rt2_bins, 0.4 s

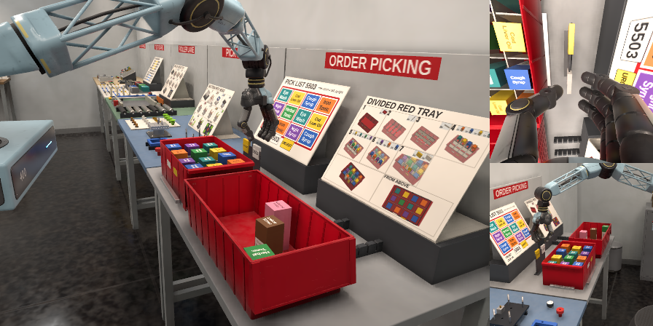R 792 500 193, 7 1 -100, 99 14 7, 30, tips 0 -28 176, 30 26 178, 0 25 178, -30 26 178. Base. Camera 380 -726 508, 27 91 -31, 96 -28 2

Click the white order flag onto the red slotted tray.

0 128 128 121 128 128 128 206 128 128 128 128 128 128 128 128 128 128 128 128 128 128 128
